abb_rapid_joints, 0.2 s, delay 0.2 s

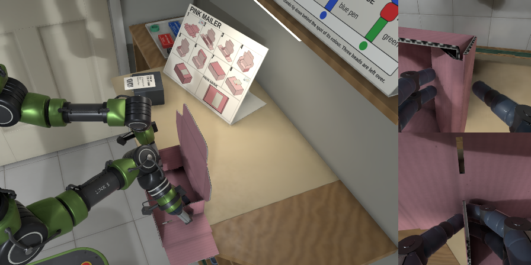R joints -30 0 81 -46 -83 -42, 507 -104 24, 48 3 -88, 1 100 4, 0, tips 0 -7 144, 12 7 146, -12 7 145. L joints -19 0 88 -29 -90 -70, 470 118 33, 13 -22 -97, 5 98 -21, 42, tips 0 18 146, 12 -42 147, -12 -41 147. Torso joints 707. Base. Camera 293 -685 961, 27 66 -70, 93 -38 1
T_ROB_R: MoveAbsJ [-29.6,-0.4,81.4,-46.3,-83.3,-42.1], vmax, fine, tool0;
T_ROB_R: g_MoveTo 0.0;
T_ROB_R: Set_thumb [0.0,-6.7,143.8];
T_ROB_R: Set_index [11.5,7.3,145.9];
T_ROB_R: Set_middle [-11.5,6.7,145.3];
T_ROB_L: MoveAbsJ [-19.0,-0.2,88.2,-28.6,-89.6,-69.8], vmax, fine, tool0;
T_ROB_L: g_MoveTo 41.7;
T_ROB_L: Set_thumb [0.0,17.7,145.5];
T_ROB_L: Set_index [11.5,-41.6,146.9];
T_ROB_L: Set_middle [-11.5,-40.5,147.0];
Set_torso [707.1];
Set_base [0.0,0.0,0.0];

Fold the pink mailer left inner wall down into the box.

T_ROB_R: MoveAbsJ [-29.4,0.0,80.3,-46.1,-83.2,-42.3], vmax, fine, tool0;
T_ROB_R: Set_thumb [0.0,13.4,132.8];
T_ROB_R: Set_index [11.5,-16.5,131.2];
T_ROB_R: Set_middle [-11.5,-11.2,137.2];
T_ROB_L: MoveAbsJ [-14.6,-1.4,89.7,-22.3,-85.9,-74.2], vmax, fine, tool0;
T_ROB_L: g_MoveTo 34.6;
T_ROB_L: Set_thumb [0.0,9.8,145.5];
T_ROB_L: Set_index [11.5,-41.7,146.7];
T_ROB_L: Set_middle [-11.5,-40.9,146.1];
Set_base [0.1,0.0,0.0];
